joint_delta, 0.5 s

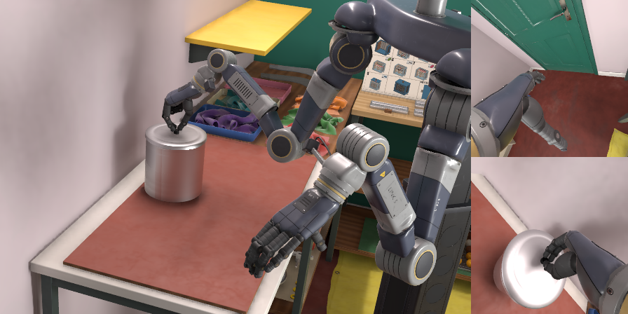R joints 28 28 25 96 7 -88 -33, 439 -508 216, -1 -5 -100, 94 -33 1, 3, tips 15 38 122, 23 57 124, 6 55 125, -11 43 56, -22 42 51. L joints 34 27 -17 118 12 -107 2, 455 301 302, 0 0 -100, -98 -19 0, 96, tips 15 29 113, 21 -123 113, 4 -123 114, -13 -124 111, -29 -119 91. Torso joints 728. Base. Camera 895 1106 910, -34 -84 -42, -94 33 9

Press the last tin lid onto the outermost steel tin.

R501507499507499484503498t501499500i500500500m500502500r500499504l501499502 L501499501500501501499500t499500500i500500500m500500500r500500500l500499499 B500500500
